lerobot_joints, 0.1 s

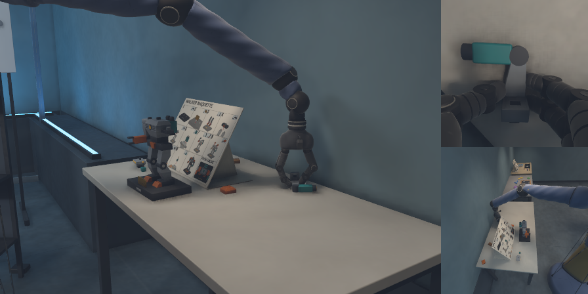R joints 43 84 -97 39 -47 34 -33, 271 -1174 25, -1 -1 -100, -4 100 -1, 21, tips 0 -21 175, 15 21 178, -15 23 178. Torso joints 857. Base. Camera -1107 -1105 437, 97 13 -21, 13 -99 0
{"j1.pos": 43.4, "j2.pos": 84.0, "j3.pos": -96.5, "j4.pos": 38.6, "j5.pos": -47.0, "j6.pos": 34.2, "j7.pos": -33.1, "grip.pos": 14, "thumb_x.pos": 0.0, "thumb_y.pos": -21.1, "thumb_z.pos": 175.3, "index_x.pos": 15.2, "index_y.pos": 20.9, "index_z.pos": 177.7, "middle_x.pos": -15.2, "middle_y.pos": 23.5, "middle_z.pos": 177.6, "t1.pos": 857.3, "forward.pos": 0.0, "left.pos": 0.0, "turn_left.pos": 0.0}

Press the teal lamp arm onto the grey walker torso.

{"j1.pos": 43.4, "j2.pos": 84.0, "j3.pos": -96.5, "j4.pos": 38.6, "j5.pos": -47.0, "j6.pos": 34.2, "j7.pos": -33.1, "grip.pos": 4, "thumb_x.pos": 0.0, "thumb_y.pos": -5.1, "thumb_z.pos": 169.1, "index_x.pos": 15.2, "index_y.pos": 7.8, "index_z.pos": 172.6, "middle_x.pos": -15.2, "middle_y.pos": 10.4, "middle_z.pos": 172.5, "t1.pos": 857.3, "forward.pos": 0.1, "left.pos": 0.1, "turn_left.pos": 0.0}
